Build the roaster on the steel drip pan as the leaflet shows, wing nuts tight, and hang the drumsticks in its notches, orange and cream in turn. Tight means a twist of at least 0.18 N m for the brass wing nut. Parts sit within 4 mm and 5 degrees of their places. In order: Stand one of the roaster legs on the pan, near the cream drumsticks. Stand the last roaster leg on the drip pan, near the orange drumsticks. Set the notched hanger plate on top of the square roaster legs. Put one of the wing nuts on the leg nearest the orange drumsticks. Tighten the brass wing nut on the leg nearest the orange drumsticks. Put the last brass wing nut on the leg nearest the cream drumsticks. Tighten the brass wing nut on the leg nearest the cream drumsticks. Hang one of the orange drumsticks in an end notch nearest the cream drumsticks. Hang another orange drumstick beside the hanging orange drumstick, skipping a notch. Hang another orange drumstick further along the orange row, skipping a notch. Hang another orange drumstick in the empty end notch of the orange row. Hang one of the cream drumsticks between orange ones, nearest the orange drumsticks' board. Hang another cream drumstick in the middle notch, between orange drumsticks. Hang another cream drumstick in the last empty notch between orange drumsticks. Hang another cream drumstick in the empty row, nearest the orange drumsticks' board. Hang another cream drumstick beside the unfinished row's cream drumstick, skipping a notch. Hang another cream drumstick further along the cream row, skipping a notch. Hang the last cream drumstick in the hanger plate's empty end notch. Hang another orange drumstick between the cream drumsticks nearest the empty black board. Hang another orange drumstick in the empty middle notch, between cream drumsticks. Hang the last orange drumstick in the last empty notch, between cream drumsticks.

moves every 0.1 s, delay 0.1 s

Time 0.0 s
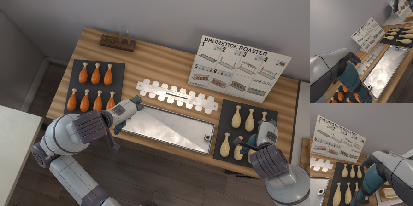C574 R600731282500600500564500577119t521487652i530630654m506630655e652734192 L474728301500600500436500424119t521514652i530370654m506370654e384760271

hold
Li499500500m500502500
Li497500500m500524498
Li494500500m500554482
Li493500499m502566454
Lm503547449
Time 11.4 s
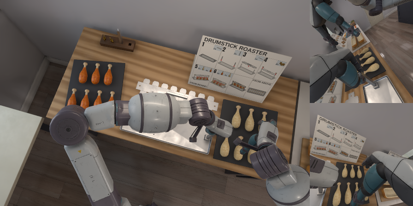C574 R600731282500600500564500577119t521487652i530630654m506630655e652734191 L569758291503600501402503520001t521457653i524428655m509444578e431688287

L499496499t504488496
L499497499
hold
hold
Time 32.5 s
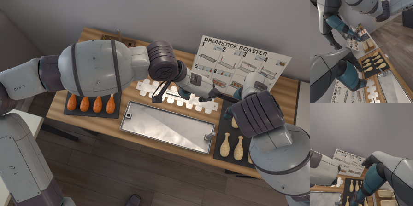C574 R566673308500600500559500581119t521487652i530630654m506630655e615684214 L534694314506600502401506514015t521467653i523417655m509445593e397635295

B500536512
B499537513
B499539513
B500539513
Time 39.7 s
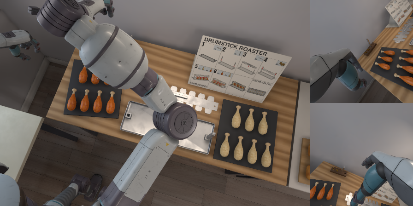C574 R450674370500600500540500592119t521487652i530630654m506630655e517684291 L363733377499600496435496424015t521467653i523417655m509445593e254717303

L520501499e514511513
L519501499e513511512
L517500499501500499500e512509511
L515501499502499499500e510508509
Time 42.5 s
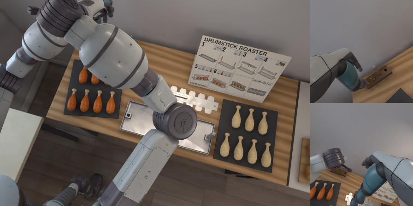C574 R450673370500600500540500592119t521487652i530630654m506630655e517684291 L438745422500600498471498404019t521469653i523415655m509445593e336736346

L532518522502494499500
L518519513502496499500
L505517504
L498510500
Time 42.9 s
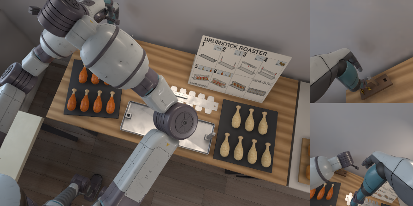C574 R451674370500600500540500592119t521487652i530630654m506630655e517684291 L449752430500600499478499402019t521469653i523415655m509445593e351735347

L498504500
hold
hold
hold
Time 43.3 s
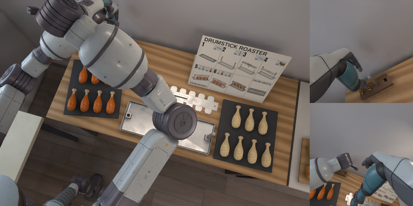C574 R450673370500600500540500592119t521487652i530630654m506630655e517684291 L449754430500600500478500402019t521469653i523415655m509445593e351737346

hold
hold
Ri501500500
Ri502500500m502500500
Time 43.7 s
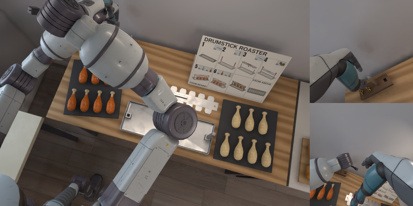C574 R450674370500600500540500592119t521487652i530630654m506630655e517684291 L449754430500600500478500402019t521469653i523415655m509445593e351737346

Ri503500500m503500500
hold
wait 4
R504506499t500503501i501494501m500497500e508497494 L504506499
R510514497t500506501i501490501m500493500e519494485 L507513497t500498500i500502500
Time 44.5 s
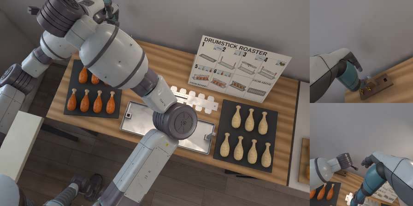C574 R450674370500600500540500592119t521486652i533629654m509630655e517684291 L449754430500600500478500402019t521469653i523415655m509445593e351737346

R519525495500499500500t500509501i500489500m500490500e531492475 L508521496t500497500
R526533495t500510501i500490500m500489500e538489466 L506524498t501493499i501506499m500500498
R530539493500499501500t500510500i500490500m500489500e539491462 L503524499t500498500i500502500m499500500
R530538491500498501500t500511500i500490500m500489500e534503465 L501516500500500500500t500499500i500501500
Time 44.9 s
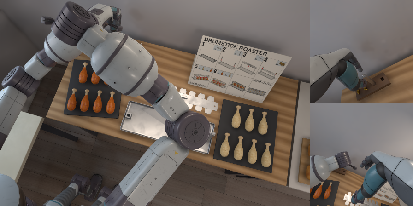C574 R457684369501600500539500592102t522496653i534616654m509620654e528681281 L451762429500600500478500402014t521466653i523418655m509445592e352741344

R530542490t500510500i500489500m500489500e529520470 L500510500t500496499i500504499m500500499
R530544492500499501500t500510500i500489500m500490500e525527472 L500504500t500499500i500502500m500500501
R531543493500499501500t500511500i500489500m500490500 L500501501t499497501i500503501
R531542492500498500500t500510500i500489500m500489500
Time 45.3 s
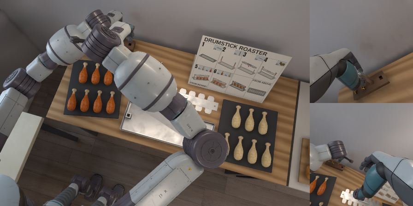C574 R470702365501600500537500593075t522509654i534602655m509606654e541686267 L452767429500600500478500402009t522463652i523421654m508446592e352743344

R531541491t500509500i500489500m500489500 Lt500496500i501504500
R531539490500499500500t500509500i500489500m500489500 Lt500494500i501507500
R530539491500499500500t500509500i500495500m501489500e517519469 Lt500494500
R530542492500498500500t500510500i500495500m501495500e516518468 Lt500495500i500506500
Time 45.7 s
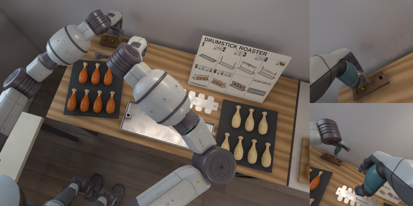C574 R484719361501600500535500594049t522521654i534588655m509592655e550698255 L452767429500600500478500402004t521459653i524425655m508446593e352743344

R531542493t500509500m500495500e514518469 Lt500497499i500504499
R532542493500499501500t500504499i500495499m500497499e512518469 L500499500t501492497i501509497m500500497
R532542494500499501500t500500499i500499500m500499500e510518470 L500493500t501487495i502513495m500501496
R533542494500499500500t500500499m500499500e509516471 L500483500i502513495
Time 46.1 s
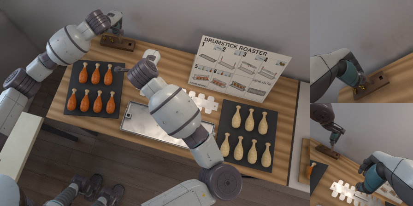C574 R497738358500600500533500595032t522531653i534583654m509584654e556705241 L452767429500600500478500402001t521458654i524428655m508445592e352743344

R533543493500499500500t500509498i500497499m500497499e508515471 L500473495t502486496i502513496m500500496
R533542492500498500500t500500501i500501500m500499500e507514471 L501469487m500500496
R533541491t500498501i500501500e506512473 L504477470m500500496
R531542491501499500500t500503500i500499500m500497500e505511475 L506490452m500500496
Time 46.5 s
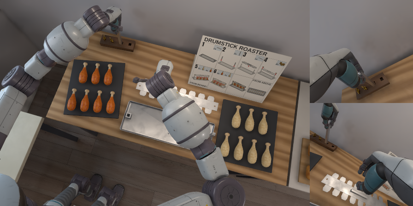C574 R512756355500600499530501595026t522535652i534581654m509582654e559712229 L452757427500600500478500402000t520457653i524428655m508446587e352739345

R530541492501499500500t500500501i500501500m500501500 L508498444499501501500
R530539494501499500500t500500501i500501500m500501500 L509496444m501500496
R526542494500499500500t500498500 L506499444499501501500e496511495
R521542494500499500500 L504501445i502514495m500500497e495511495
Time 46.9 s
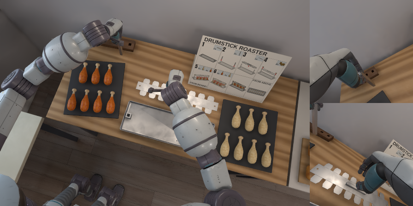C574 R525773352500600500529500596029t521533654i534583654m509583654e561717219 L455753405500600501477501403000t520457653i524428655m509446583e349745342

R513532496 L504500448499501501500e499511494
R505520498 L505498448m500499498e504510494
R500511499 L506497447498501500500e507509494
L507499445498501501500e510511494
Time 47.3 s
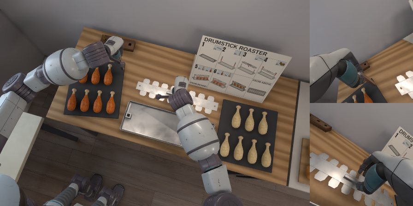C574 R531788350500600500528500596030t522533653i534583654m509583654e561721216 L457753381500600501476501403000t520457653i524428655m509445580e348749340

L508499443499501501500e514511494
L508500442499501501500e516511493
L508498444499501501500e514499500
L509494446499501501500e507470517
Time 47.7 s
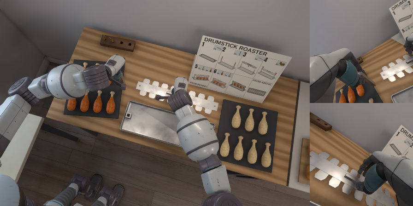C574 R531789350500600500528500596030t522533653i534583654m509583654e560721216 L460753357500600501475501403000t520457653i524428655m509445579e352754337

R500500500 L508493447499501501500e504449528
L507495449e507444527
L506503451498501501500e512456519
L505509456e514468512
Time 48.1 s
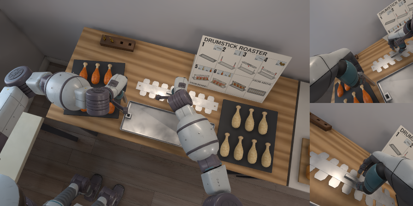C574 R531789350500600500528500596030t522533653i534583654m509583654e560721216 L463750334500600502473502404000t520457653i524428655m509445579e356737346

L504516473498501500500e508478508
L503517491e499483506
L500511500e497491503
L499503501t504486496i502513496m500499500
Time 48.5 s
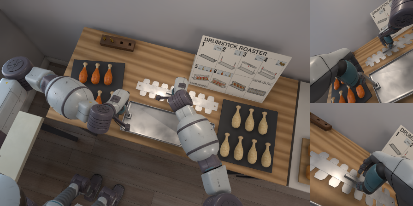C574 R531789350500600500528500596030t522533653i534583654m509583654e561721216 L465756322500600501472501404000t520457653i524428655m509445579e359726350

hold
hold
L501499500
hold
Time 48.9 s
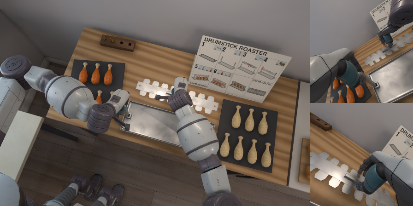C574 R531789350500600500528500596030t522533653i534583654m509583654e561721216 L465757322500600500472500404000t521457653i524428655m509444579e358726350

hold
L501500500
hold
hold
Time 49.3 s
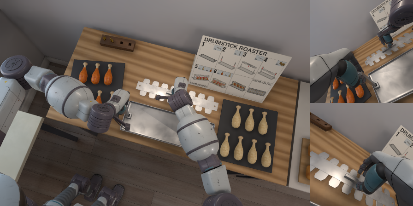C574 R531789350500600500528500596030t522533653i534583654m509583654e561721216 L465757322500600500472500404000t521457653i524428655m509444579e358726350

L500499500
hold
L500500499501499500500e502496501
L501501497502498500500e505492502
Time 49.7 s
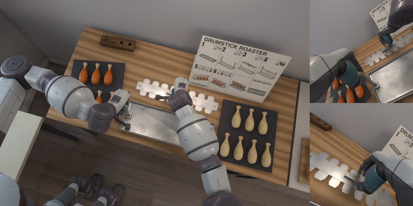C574 R531789350500600500528500596030t522533653i534583654m509583654e561721216 L465757322500600500472500404000t521457653i524428655m509444579e359726350

L502502495503498500500e508490502
L502503494504497500500e511489502
L502502494504497500500e512488502
L501502495503497500500e511489502
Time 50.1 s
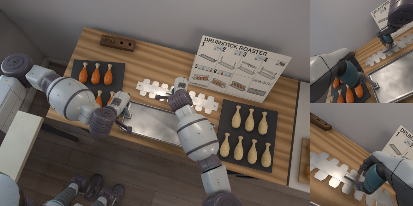C574 R531789350500600500528500596030t522533653i534583654m509583654e560721216 L466758320500600504476504403000t521457653i524428655m509444579e362722351

L501502497502498500500e507491501
R500500500 L500501498
hold
hold
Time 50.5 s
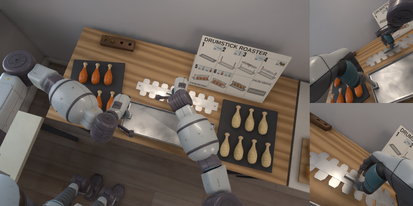C574 R531788350500600500528500596030t522533653i534583654m509583654e560721216 L466759319500600508478507403000t521457653i524428655m509444579e365718351

hold
hold
hold
hold
hold
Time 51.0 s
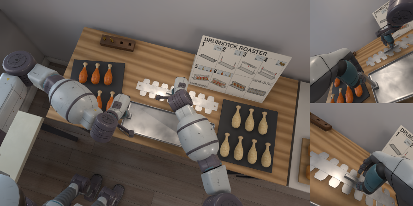C574 R531789350500600500528500596030t522533653i534583654m509583654e560721216 L466759319500600507478507403000t521457653i524428655m509444579e365718351

L499500500
hold
hold
hold
R501508500i500501500
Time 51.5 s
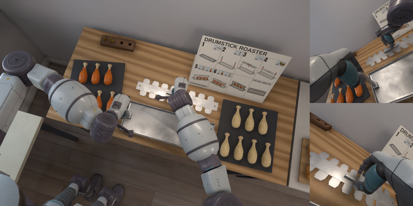C574 R531789350500600500528500596030t522533653i534583654m509583654e560721216 L466759319500600507478507403000t521457653i524428655m509444579e365718351

R502517499500499500500t500505500i500499500m500498500
R501521499t500501500i500499500m500499500
R500519500t500503500i500496500m500496500
R499512500t500503500i500496500m500496500
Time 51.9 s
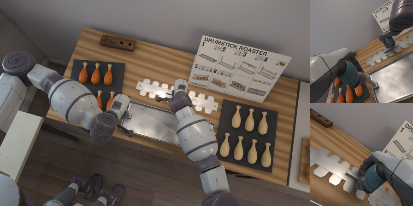C574 R531795350500600500527500596027t522535653i534583654m509582654e560723216 L466759319500600507478507403000t521457653i524428655m509444579e365718351

R499505499i500496500m500496500
Rt500503500i500496500m500496500
Rt500503500i500496500m500496500
Ri500496500m500496500
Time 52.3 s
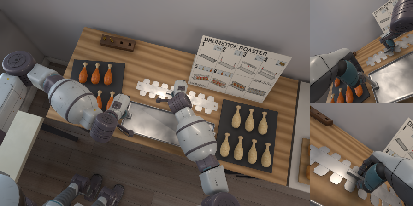C574 R531798350500600500527500596018t522539653i534577654m509577654e559725216 L466759319500600507478507403000t521457653i524428655m509444579e365718351

Rt499503500i500496500m500495500
Rt499503500i500496500m500495500
Rt500503500i500496500m500499500
Rt500504500i500495500m500501500
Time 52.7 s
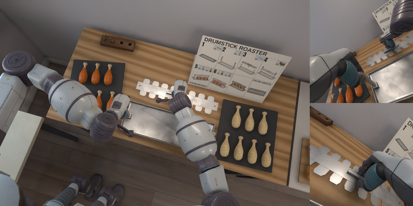C574 R531798350500600500527500596010t521542653i534573655m509572655e559725216 L466759319500600507478507403000t521457653i524428655m509444579e365718351

Rt501506498i499497499m499496498
Rt502515495i498493497m499491496
Rt503523491i497489495m499487494
R500496500i498488495m499488495
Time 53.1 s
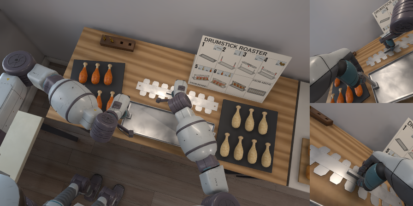C574 R531798350500600500527500596007t521544653i533572654m509572654e559725216 L466759319500600507478507403000t521457653i524428655m509444579e365718351

R500490500t503523492m499488495
R500482500e503490499
R500478499
R501479499
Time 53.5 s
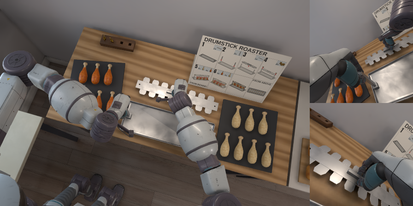C574 R531793350500600500527500596006t522544653i534571654m509571654e560723216 L466759319500600507478507403000t521457653i524428655m509444579e365718351

R500485499
R500491500
hold
hold
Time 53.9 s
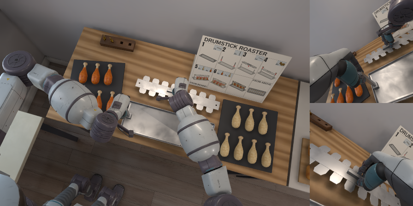C574 R532788350500600500527500596006t522544653i534571654m509571654e561721215 L466759319500600507478507403000t521457653i524428655m509444579e365718351

hold
hold
L499500500e500494502
L499501501e499489503
L499502502e499488503
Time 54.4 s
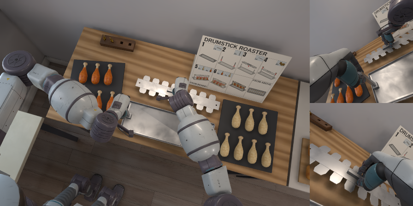C574 R532788350500600500527500596006t522544653i534571654m509571654e561721215 L466759319500600507479507403000t521457653i524428655m509444579e365717352

Rt502523492 L499502501e499488503
L499502501e499488503
L499501501e499487502
L499503500e500488502
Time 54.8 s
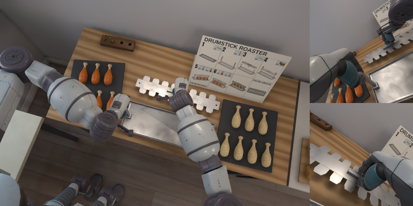C574 R532788350500600500527500596006t522544653i534571654m509571654e561721215 L466760320500600507478507403000t521457653i524428655m509444579e364712353

R499499500 L499504499e501489502
L500504499e502490501
L501503499e502489501
L500502499
